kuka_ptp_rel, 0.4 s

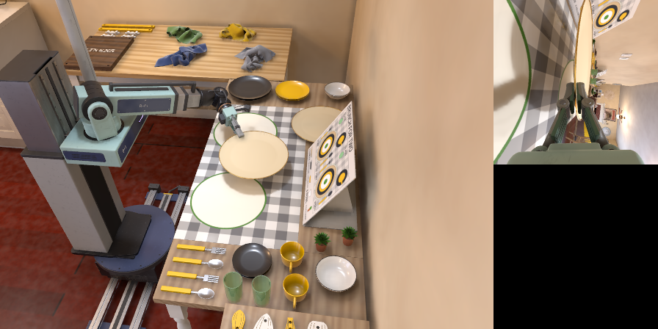R joints -35 73 27 43 -74 -86 17, 589 109 92, 54 -80 -28, 15 -23 96, 3. Torso joints 599. Camera 855 -1214 1181, -13 72 -68, 99 14 -4

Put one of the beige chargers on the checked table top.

PTP_REL {A1 7.81, A2 -3.19, A3 -16.2, A4 -16.6, A5 -0.37, A6 0.88, A7 3.29}
GRIP(0.0)
